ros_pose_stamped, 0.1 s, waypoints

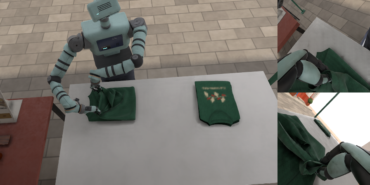R 524 -224 83, 9 31 -95, 26 91 33, 0, tips 12 30 105, 17 41 105, 5 42 105. L 341 -177 84, 12 40 -91, 25 88 41, 0, tips 12 -29 106, 19 -41 105, 2 -41 105. Base. Camera 1130 -75 1284, -48 12 -87, 31 95 -4
right_pose: {position: {x: 0.5242, y: -0.2243, z: 0.0829}, orientation: {x: 0.137, y: 0.977, z: 0.164, w: 0.023}}
right_gripper: {position: 0.0000}
right_thumb: {thumb_x: 0.0125, thumb_y: 0.0302, thumb_z: 0.1045}
right_index: {index_x: 0.0174, index_y: 0.0405, index_z: 0.1049}
right_middle: {middle_x: 0.0054, middle_y: 0.0416, middle_z: 0.1054}
left_pose: {position: {x: 0.3408, y: -0.1770, z: 0.0842}, orientation: {x: 0.134, y: 0.968, z: 0.210, w: 0.030}}
left_gripper: {position: 0.0000}
left_thumb: {thumb_x: 0.0123, thumb_y: -0.0288, thumb_z: 0.1055}
left_index: {index_x: 0.0186, index_y: -0.0411, index_z: 0.1052}
left_middle: {middle_x: 0.0025, middle_y: -0.0408, middle_z: 0.1048}
base: {forward: 0.0000, left: 0.0000, turn_left: 0.000}

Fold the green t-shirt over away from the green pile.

right_pose: {position: {x: 0.5211, y: -0.2382, z: 0.0682}, orientation: {x: 0.138, y: 0.977, z: 0.163, w: 0.019}}
right_thumb: {thumb_x: 0.0153, thumb_y: 0.0520, thumb_z: 0.0954}
right_index: {index_x: 0.0159, index_y: 0.0248, index_z: 0.0970}
right_middle: {middle_x: 0.0040, middle_y: 0.0343, middle_z: 0.1011}
left_pose: {position: {x: 0.3359, y: -0.1886, z: 0.0688}, orientation: {x: 0.132, y: 0.969, z: 0.205, w: 0.029}}
left_thumb: {thumb_x: 0.0153, thumb_y: -0.0542, thumb_z: 0.0951}
left_index: {index_x: 0.0158, index_y: -0.0258, index_z: 0.0978}
left_middle: {middle_x: 0.0040, middle_y: -0.0351, middle_z: 0.1014}
base: {forward: 0.0000, left: -0.0001, turn_left: 0.000}
